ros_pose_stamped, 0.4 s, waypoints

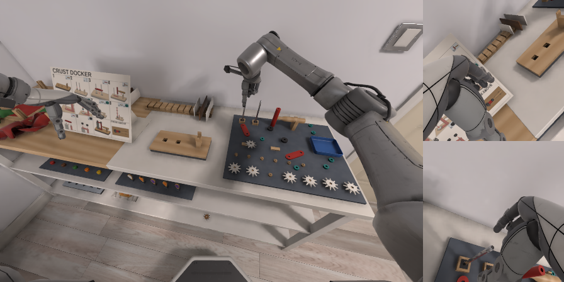R 787 -164 148, 0 0 -100, 89 -45 0, 48, tips 11 6 134, 16 95 135, 6 47 80, -11 44 72. L 525 435 204, 0 0 -100, -89 45 0, 104, tips 9 10 133, 25 -112 135, 6 -113 135, -11 -113 131. Base. Head 0 46. Camera 136 2 529, 70 0 -72, 0 -100 0
right_pose: {position: {x: 0.7872, y: -0.1645, z: 0.1484}, orientation: {x: 0.852, y: 0.524, z: 0.000, w: 0.000}}
right_gripper: {position: 0.0484}
right_thumb: {thumb_x: 0.0113, thumb_y: 0.0063, thumb_z: 0.1339}
right_index: {index_x: 0.0161, index_y: 0.0948, index_z: 0.1354}
right_middle: {middle_x: 0.0065, middle_y: 0.0469, middle_z: 0.0804}
right_ring: {ring_x: -0.0110, ring_y: 0.0435, ring_z: 0.0717}
left_pose: {position: {x: 0.5249, y: 0.4354, z: 0.2036}, orientation: {x: 0.523, y: -0.853, z: 0.000, w: 0.002}}
left_gripper: {position: 0.1037}
left_thumb: {thumb_x: 0.0088, thumb_y: 0.0099, thumb_z: 0.1331}
left_index: {index_x: 0.0249, index_y: -0.1125, index_z: 0.1348}
left_middle: {middle_x: 0.0065, middle_y: -0.1126, middle_z: 0.1353}
left_ring: {ring_x: -0.0114, ring_y: -0.1132, ring_z: 0.1313}
base: {forward: 0.0000, left: 0.0000, turn_left: 0.000}
head: {pan: 0.002, tilt: 0.797}

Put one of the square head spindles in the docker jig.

right_pose: {position: {x: 0.7867, y: -0.1646, z: 0.1382}, orientation: {x: 0.852, y: 0.524, z: 0.000, w: 0.001}}
right_gripper: {position: 0.0286}
right_thumb: {thumb_x: 0.0143, thumb_y: 0.0212, thumb_z: 0.1341}
right_index: {index_x: 0.0162, index_y: 0.0816, index_z: 0.1355}
right_middle: {middle_x: 0.0065, middle_y: 0.0468, middle_z: 0.0805}
right_ring: {ring_x: -0.0110, ring_y: 0.0435, ring_z: 0.0718}
base: {forward: 0.0001, left: 0.0002, turn_left: 0.000}
head: {pan: 0.003, tilt: 0.797}
